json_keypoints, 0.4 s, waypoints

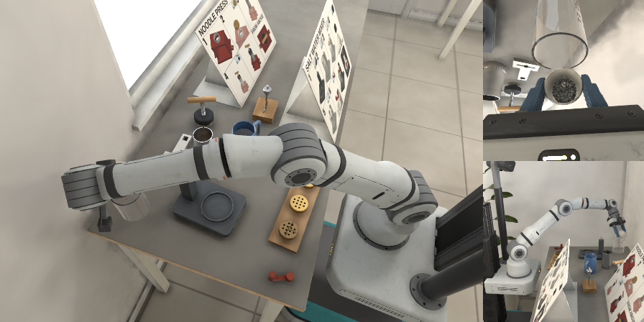R 736 235 139, 33 -51 -80, 84 54 0, 53. Base. Camera 312 505 794, 21 -54 -82, -93 -37 1
{"arm": {"points": [696.4, 296.2, 234.6, 705.1, 215.6, 138.9, 766.2, 255.3, 138.8]}, "base": [0.0, 0.0, 0.000]}

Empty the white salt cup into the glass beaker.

{"arm": {"points": [689.8, 307.0, 225.4, 706.3, 219.4, 138.3, 762.8, 256.1, 138.1]}, "base": [0.2, 0.0, 0.000]}
